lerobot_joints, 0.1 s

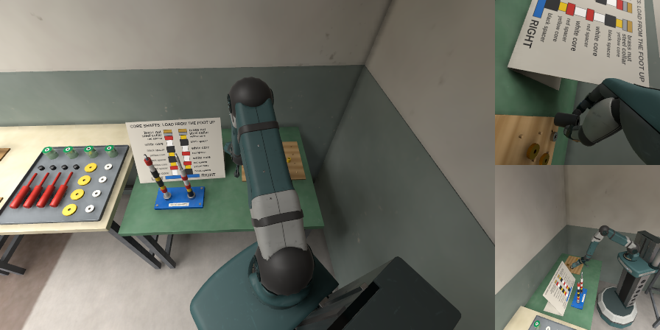R joints 23 54 110 -37 -55, 601 -250 850, 20 -62 -76, 95 30 0, 8, tips 15 31 124, 15 65 125, 6 44 67. Torso joints 700. Base. Head -36 52. Camera 1 129 1645, 50 -36 -78, -58 -81 0
{"j1.pos": 23.0, "j2.pos": 54.4, "j3.pos": 109.9, "j4.pos": -36.7, "j5.pos": -54.6, "grip.pos": 8, "thumb_x.pos": 15.0, "thumb_y.pos": 31.2, "thumb_z.pos": 124.0, "index_x.pos": 15.2, "index_y.pos": 64.6, "index_z.pos": 124.9, "middle_x.pos": 6.3, "middle_y.pos": 43.6, "middle_z.pos": 66.9, "t1.pos": 699.5, "forward.pos": 0.0, "left.pos": 0.0, "turn_left.pos": 0.0, "pan.pos": -35.6, "tilt.pos": 51.7}

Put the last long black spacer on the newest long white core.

{"j1.pos": 19.3, "j2.pos": 46.8, "j3.pos": 116.5, "j4.pos": -35.8, "j5.pos": -54.5, "grip.pos": 0, "thumb_x.pos": 15.1, "thumb_y.pos": 37.6, "thumb_z.pos": 122.8, "index_x.pos": 15.9, "index_y.pos": 58.9, "index_z.pos": 123.5, "middle_x.pos": 6.3, "middle_y.pos": 43.6, "middle_z.pos": 65.3, "t1.pos": 699.5, "forward.pos": 0.1, "left.pos": 0.0, "turn_left.pos": 0.0, "pan.pos": -35.5, "tilt.pos": 51.7}
